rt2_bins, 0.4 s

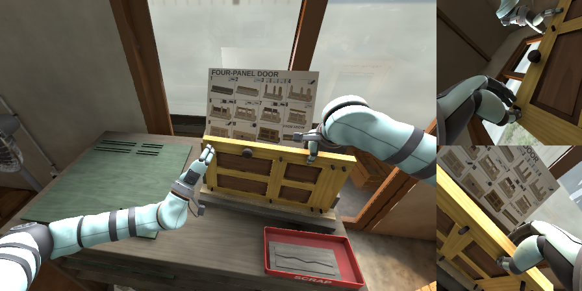R 557 -123 1095, -1 -1 -100, 100 -1 -1, 16, tips 13 23 104, 21 51 105, 6 51 104. L 521 165 1085, 100 -1 0, 0 44 -90, 15, tips 13 -26 104, 20 -54 105, 6 -53 105. Base. Head 14 36. Camera 107 22 1461, 75 20 -62, 25 -97 -1

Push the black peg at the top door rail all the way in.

0 128 128 128 128 128 128 251 128 128 128 128 128 128 128 128 128 132 128 127 128 128 128 249 128 124 128 128 133 128 128 134 128 128 128 128 128 128
